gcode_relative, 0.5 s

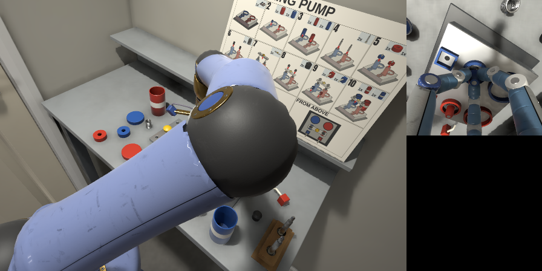R 499 -24 75, 0 0 -100, 99 -11 0, 11, tips 0 -13 146, 11 6 146, -13 7 146. Base. Camera 105 -231 589, 61 32 -73, 54 -84 8

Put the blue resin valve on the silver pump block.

G91 G1 X0.0 Y0.1 Z-2.9 A0.0 B0.0 C0.0 S0.0
